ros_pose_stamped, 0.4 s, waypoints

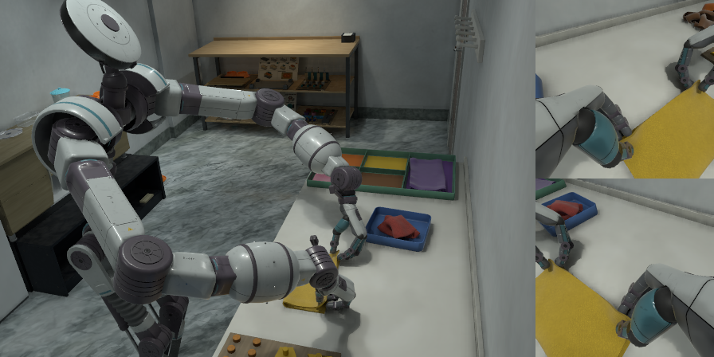R 712 -177 34, -45 36 -82, 89 25 -38, 11, tips 21 43 153, 30 74 154, 6 73 154. L 732 60 36, -50 -28 -82, -84 39 38, 11, tips 21 -42 153, 30 -74 155, 6 -74 155. Base. Camera 842 -1306 1024, -21 87 -45, 98 20 -7
right_pose: {position: {x: 0.7123, y: -0.1771, z: 0.0339}, orientation: {x: -0.613, y: -0.730, z: 0.008, w: 0.302}}
right_gripper: {position: 0.0107}
right_thumb: {thumb_x: 0.0213, thumb_y: 0.0426, thumb_z: 0.1529}
right_index: {index_x: 0.0299, index_y: 0.0739, index_z: 0.1541}
right_middle: {middle_x: 0.0058, middle_y: 0.0734, middle_z: 0.1542}
left_pose: {position: {x: 0.7324, y: 0.0601, z: 0.0364}, orientation: {x: 0.549, y: -0.779, z: -0.033, w: 0.300}}
left_gripper: {position: 0.0109}
left_thumb: {thumb_x: 0.0213, thumb_y: -0.0425, thumb_z: 0.1531}
left_index: {index_x: 0.0300, index_y: -0.0740, index_z: 0.1548}
left_middle: {middle_x: 0.0059, middle_y: -0.0735, middle_z: 0.1545}
base: {forward: 0.0000, left: 0.0000, turn_left: 0.000}

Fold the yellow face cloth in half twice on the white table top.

right_pose: {position: {x: 0.7490, y: -0.1850, z: 0.0490}, orientation: {x: -0.613, y: -0.730, z: 0.008, w: 0.302}}
right_gripper: {position: 0.0212}
right_thumb: {thumb_x: 0.0213, thumb_y: 0.0373, thumb_z: 0.1529}
right_index: {index_x: 0.0299, index_y: 0.0791, index_z: 0.1541}
right_middle: {middle_x: 0.0058, middle_y: 0.0788, middle_z: 0.1542}
left_pose: {position: {x: 0.7698, y: 0.0623, z: 0.0504}, orientation: {x: 0.549, y: -0.779, z: -0.034, w: 0.300}}
left_gripper: {position: 0.0208}
left_thumb: {thumb_x: 0.0212, thumb_y: -0.0368, thumb_z: 0.1531}
left_index: {index_x: 0.0299, index_y: -0.0793, index_z: 0.1545}
left_middle: {middle_x: 0.0059, middle_y: -0.0794, middle_z: 0.1544}
base: {forward: 0.0001, left: -0.0002, turn_left: 0.000}
